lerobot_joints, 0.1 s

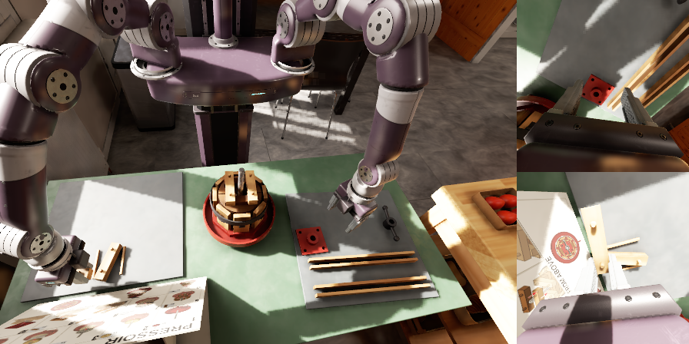R joints 27 60 37 47 0 34 -112, 484 -410 81, 1 -1 -100, -100 9 -1, 24. L joints 13 48 27 86 0 19 -84, 452 279 130, 0 0 -100, 94 33 0, 70. Torso joints 882. Base. Camera 724 -72 760, -58 18 -80, 18 98 9
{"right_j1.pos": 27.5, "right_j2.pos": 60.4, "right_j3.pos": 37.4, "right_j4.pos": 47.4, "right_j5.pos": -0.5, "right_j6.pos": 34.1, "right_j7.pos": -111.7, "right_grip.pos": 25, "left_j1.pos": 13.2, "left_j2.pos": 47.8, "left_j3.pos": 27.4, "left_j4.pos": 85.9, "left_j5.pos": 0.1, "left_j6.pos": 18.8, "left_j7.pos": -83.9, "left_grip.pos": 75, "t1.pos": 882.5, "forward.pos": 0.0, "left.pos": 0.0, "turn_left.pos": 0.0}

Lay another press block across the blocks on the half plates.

{"right_j1.pos": 23.1, "right_j2.pos": 50.8, "right_j3.pos": 42.7, "right_j4.pos": 55.4, "right_j5.pos": -0.2, "right_j6.pos": 30.9, "right_j7.pos": -107.6, "right_grip.pos": 0, "left_j1.pos": 13.1, "left_j2.pos": 47.8, "left_j3.pos": 27.4, "left_j4.pos": 86.0, "left_j5.pos": 0.2, "left_j6.pos": 18.8, "left_j7.pos": -83.9, "left_grip.pos": 75, "t1.pos": 882.4, "forward.pos": 0.0, "left.pos": 0.1, "turn_left.pos": 0.0}
